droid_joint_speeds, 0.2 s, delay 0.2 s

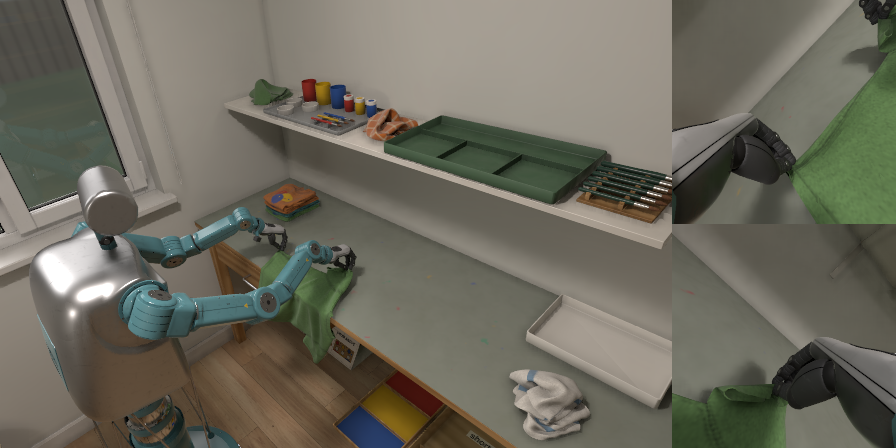R joints 65 4 -39 47 1 -49 40, 758 -143 866, 30 -3 -95, 95 -8 30, 0, tips 16 46 122, 22 55 125, 5 54 124. L joints 54 11 -29 70 16 -67 20, 680 164 852, 9 -1 -100, -99 8 -9, 0, tips 13 -49 121, 21 -51 124, 3 -55 123. Torso joints 274. Base. Camera -102 -1161 1875, 54 66 -52, 74 -67 -9

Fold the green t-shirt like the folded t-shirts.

[-0.02, 0.02, 0.00, 0.06, 0.00, -0.03, 0.00, 1.00, 0.000, 0.000, 0.000, 0.000, 0.000, 0.000, 0.000, 0.000, 0.000, -0.01, 0.00, 0.00, 0.03, -0.01, -0.02, 0.01, 1.00, 0.000, 0.000, 0.000, 0.000, 0.000, 0.000, 0.000, 0.000, 0.000, 0.000, 0.171, 0.056, 0.00]
